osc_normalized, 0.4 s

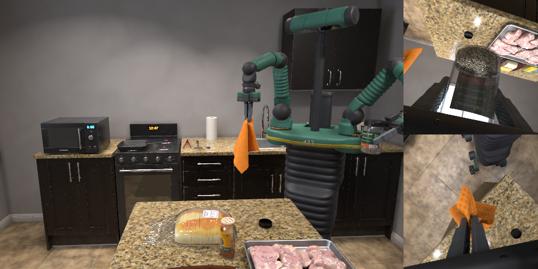R 434 -269 1323, 0 0 -100, 0 100 0, 6. L 505 288 1291, 54 -70 -47, 79 61 0, 74. Base. Camera 1850 288 1544, -84 -50 -20, -51 86 -1

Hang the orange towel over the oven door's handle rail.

[0.001, 0.019, 0.003, -0.004, 0.000, 0.000, 0.89, 0.001, 0.020, -0.006, 0.000, 0.000, 0.000, -0.01, -0.015, -0.072, -0.038]
